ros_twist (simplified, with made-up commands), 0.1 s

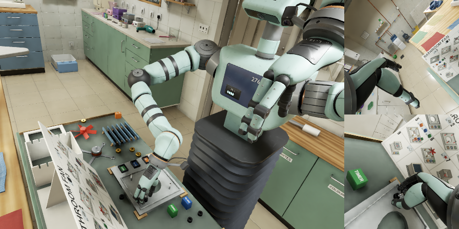R 471 -10 892, 0 0 -100, 98 17 0, 25, tips 13 21 105, 17 58 105, 3 58 105. L 511 268 1368, 0 0 -100, -100 0 0, 81, tips 13 10 103, 18 -89 104, 3 -90 105. Base. Camera 797 367 1512, -62 -60 -51, -75 65 14

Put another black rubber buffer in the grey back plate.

right_twist: {linear: {x: -0.046, y: 0.096, z: 0.110}, angular: {x: 0.00, y: 0.00, z: 0.00}}
right_gripper: {position: 0.025}
right_thumb: {thumb_x: 0.000, thumb_y: 0.000, thumb_z: 0.000}
right_index: {index_x: 0.000, index_y: 0.000, index_z: 0.000}
right_middle: {middle_x: 0.000, middle_y: 0.000, middle_z: 0.000}
left_twist: {linear: {x: 0.000, y: 0.000, z: 0.000}, angular: {x: 0.00, y: 0.00, z: 0.00}}
left_gripper: {position: 0.081}
left_thumb: {thumb_x: 0.000, thumb_y: 0.000, thumb_z: 0.000}
left_index: {index_x: 0.000, index_y: 0.000, index_z: 0.000}
left_middle: {middle_x: 0.000, middle_y: 0.000, middle_z: 0.000}
cmd_vel: {linear: {x: 0.000, y: 0.000}, angular: {z: 0.00}}
